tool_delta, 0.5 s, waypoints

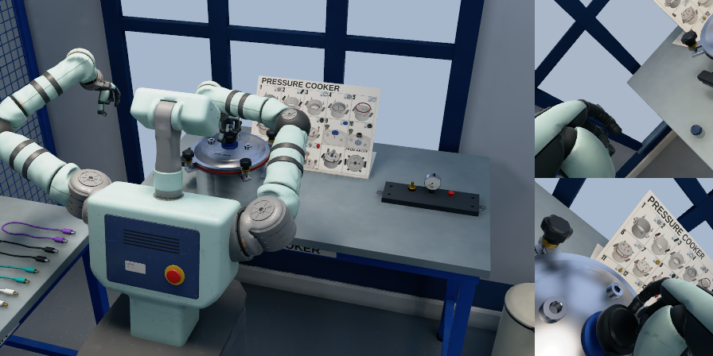R -122 880 1674, 0 100 -1, 59 1 80, 31, tips 13 9 92, 13 70 92, 6 36 55. L -474 782 1677, 0 100 -1, -29 -1 -96, 37, tips 13 -5 95, 13 -73 96, 6 -36 62. Base. Camera 1924, -1 52 85, 100 1 0

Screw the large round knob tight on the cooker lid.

R502502500499500374501t499500500i500500500m500500506 L499500500500500500499t500501500i500500500m500500499 B500500500
